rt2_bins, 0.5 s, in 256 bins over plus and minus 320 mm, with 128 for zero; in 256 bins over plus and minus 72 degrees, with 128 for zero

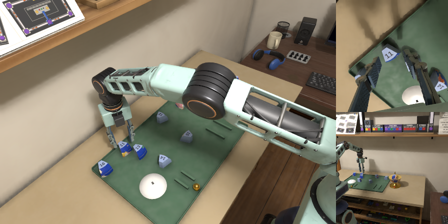R 698 116 79, 0 0 -100, -42 -91 0, 54. Base. Camera 198 425 791, 45 -53 -72, -78 -63 -3

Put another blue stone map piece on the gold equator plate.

0 128 128 116 128 127 128 199 128 128 128
